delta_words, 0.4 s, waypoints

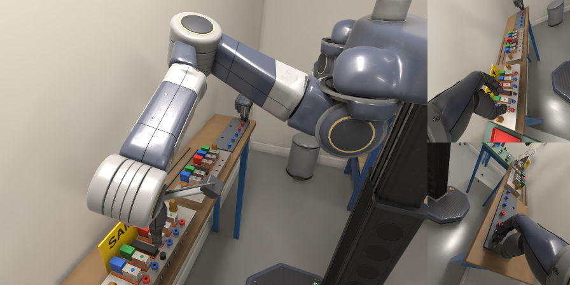R 170 556 1149, 0 100 -1, -44 0 -90, 6, tips 15 36 124, 25 56 125, 6 58 125, -9 40 58, -21 40 53. L -101 401 326, 0 100 0, 24 0 -97, 27, tips 15 -26 124, 24 -67 125, 6 -67 125, -10 -40 66, -21 -39 59. Base. Camera 581, 1 52 85, 100 -2 0

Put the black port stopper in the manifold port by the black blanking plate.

R left 10 up 50 near 40 tipaway 0 close 6t501514495i497493498m500494497r500501498l500501497 L right 0 open 1t500500500r500500499l500500500 B500500500
